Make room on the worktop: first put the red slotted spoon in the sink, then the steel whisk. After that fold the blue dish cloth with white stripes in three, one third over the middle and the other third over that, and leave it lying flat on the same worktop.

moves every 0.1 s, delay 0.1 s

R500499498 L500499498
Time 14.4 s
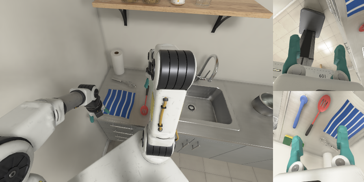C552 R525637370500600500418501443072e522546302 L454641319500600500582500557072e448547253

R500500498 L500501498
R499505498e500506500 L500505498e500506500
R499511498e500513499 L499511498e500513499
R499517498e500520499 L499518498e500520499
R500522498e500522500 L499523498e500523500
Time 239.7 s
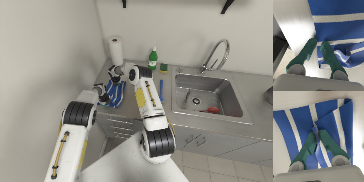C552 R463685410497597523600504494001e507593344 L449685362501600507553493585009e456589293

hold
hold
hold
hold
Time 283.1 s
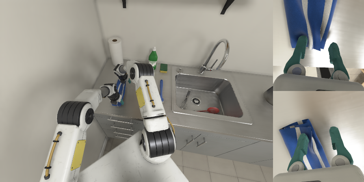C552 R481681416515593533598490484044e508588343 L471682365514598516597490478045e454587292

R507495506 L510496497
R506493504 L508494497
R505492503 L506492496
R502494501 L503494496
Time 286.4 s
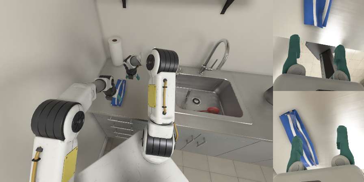C552 R496656402504595531599501485071e523563329 L466656356504598519598500478072e457566279

R515487468 L495487484501500500500
R515486468498501500500 L495486484501500500500
R515487469 L495486484501500499500
R516487469 L494487483501500499500
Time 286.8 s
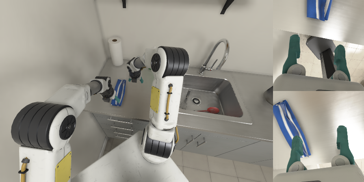C552 R502651390504595530599501484071e526555318 L464651351504598521598501478072e455560274

R515487469 L494487483501500500500
R515487469499500500500 L494486484501500500500
R515488469498500500500 L494486483501500500500
R515488469 L494487483501500500500
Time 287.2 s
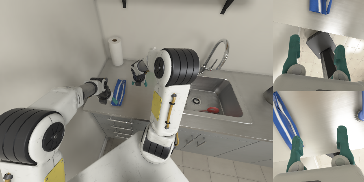C552 R506646378504595530599501484071e525548306 L460645344505597522598500478072e452554267

R514488470 L494488484501500500500
R513488474 L495488487501500500500
R510490479 L496490490
R507492484 L498493493501500500500
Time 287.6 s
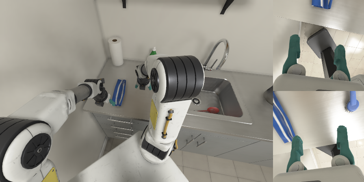C552 R512642367504596529599501484071e521543293 L458641339505597524598501478072e451550260

R503496491499500500500 L499497495
R501498496
hold
hold
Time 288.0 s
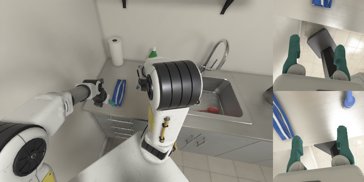C552 R513641365504596528599501484071e518543288 L458640338505597525598501478072e450549258

hold
hold
hold
hold
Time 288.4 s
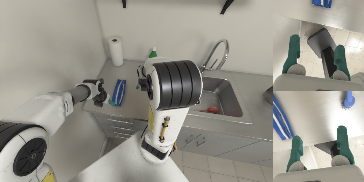C552 R513641365504596528599501484071e518543288 L458640338505597525598501478072e450549258

hold
hold
hold
hold
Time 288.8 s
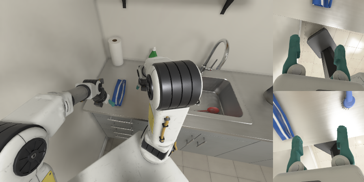C552 R513641365504596528599501484071e518543288 L458640338505597524598501478072e450549258

hold
hold
hold
hold
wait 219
done
